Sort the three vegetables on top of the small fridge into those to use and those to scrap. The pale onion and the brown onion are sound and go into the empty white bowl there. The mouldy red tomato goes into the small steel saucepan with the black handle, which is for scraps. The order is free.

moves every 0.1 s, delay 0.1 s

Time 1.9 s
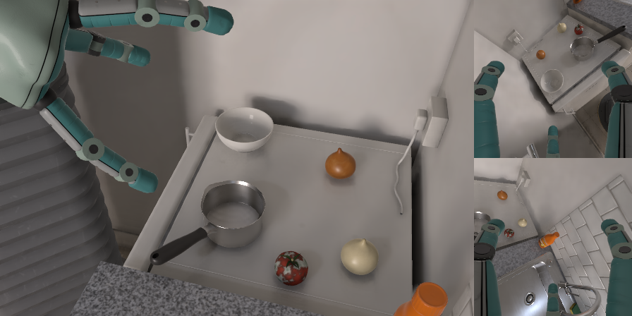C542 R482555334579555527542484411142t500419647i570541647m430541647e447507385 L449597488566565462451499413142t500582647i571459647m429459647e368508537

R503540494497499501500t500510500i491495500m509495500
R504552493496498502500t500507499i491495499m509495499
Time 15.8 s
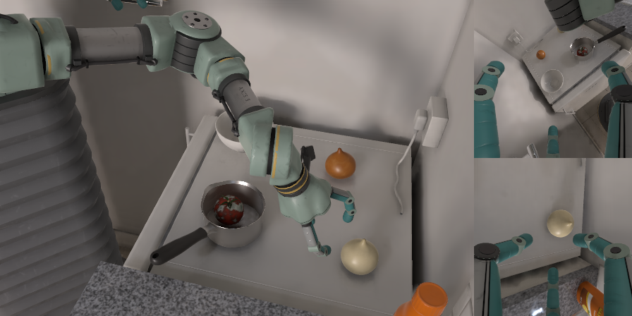C542 R541667385549587508565469431066t500459646i535520646m465521647e477604440 L449597488566565462451499413142t500582647i571459647m429459647e368508536

R519514498497480495500e491559465
R511516504497481498500e490550468
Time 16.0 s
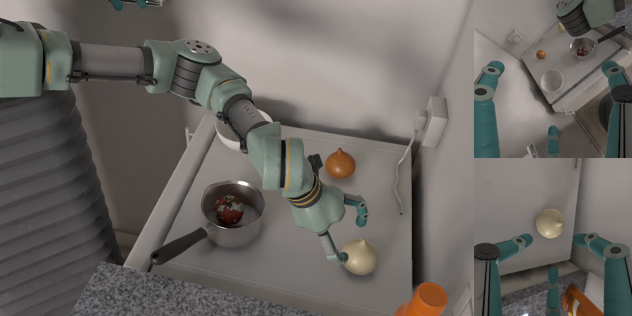C542 R547668382552585511570464439066t500459646i535520646m465521647e476615434 L449597488566565462451499413142t500582647i571459647m429459647e368508536

R505516506498483500500e490540473
R501514507499487501500e492530479
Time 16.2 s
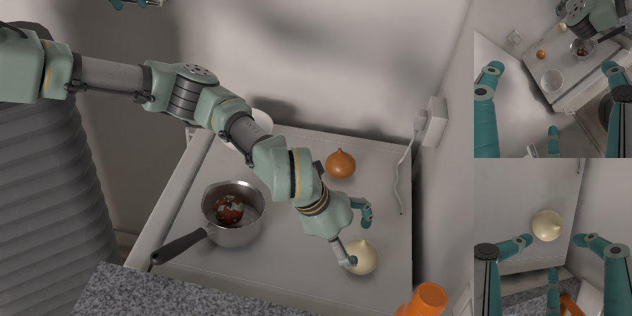C542 R549671383552584515576462447066t500459646i535520646m465521647e475623429 L449597488566565462451499413142t500582647i571459647m429459647e368508536

R499509505500491501500e494519486
hold
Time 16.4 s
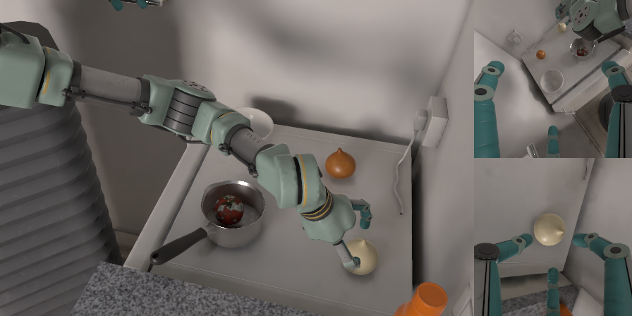C542 R550674384550585518580462454066t500459646i535520646m465521647e473628425 L449597488566565462451499413142t500582647i571459647m429459647e368508536

hold
hold
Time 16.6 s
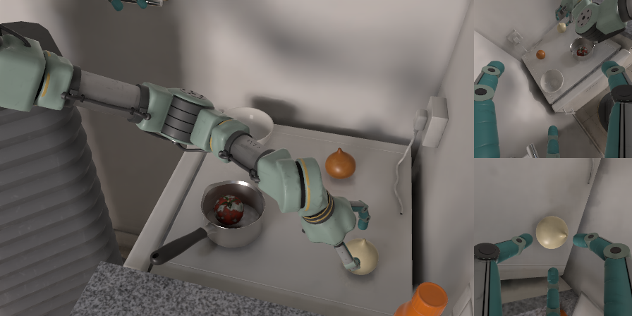C542 R550675384549585520582463457066t500459646i535520646m465521647e472631423 L449597488566565462451499413142t500582647i571459647m429459647e368508536

hold
R503505502500500499500t500496500i504502500m496502500
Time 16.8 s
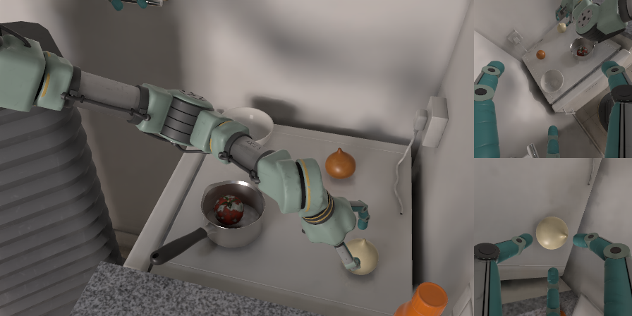C542 R550675384549585520582463457066t500459646i535520646m465521647e472631423 L449597488566565462451499413142t500582647i571459647m429459647e368508536

R507512503t500489500i510506500m490506500
R511520505
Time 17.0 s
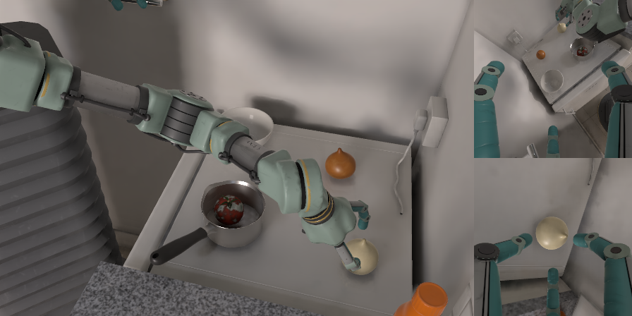C542 R550676385549585520582463457069t500457646i537521646m463521647e472631423 L449597488566565462451499413142t500582647i571459647m429459647e368508536

R513525505m493504500
R515527506
